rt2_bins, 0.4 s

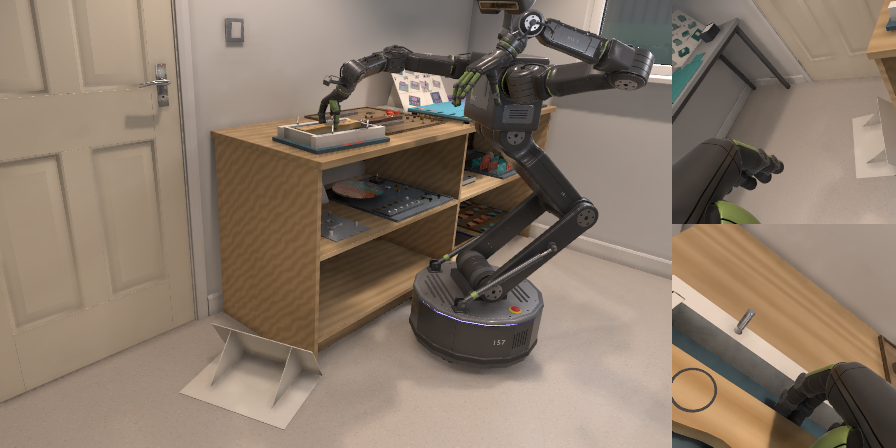R 612 -117 885, 0 1 -100, 54 -84 -1, 47, tips 14 16 124, 25 78 125, 7 79 125, -10 40 59, -20 38 54. L 283 432 1057, 0 0 -100, -100 0 0, 96, tips 15 12 123, 21 -106 124, 4 -106 125, -13 -107 122, -28 -104 102. Base. Camera 840 1793 1254, -13 -92 -37, -99 12 3

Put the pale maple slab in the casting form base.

0 128 128 113 130 128 126 169 128 128 128 128 128 128 128 128 128 128 128 128 128 128 128 128 128 128 128 128 128 0 128 128 128 128 128 128 128 128 128 128 128 128 128 128 128 128 128 128
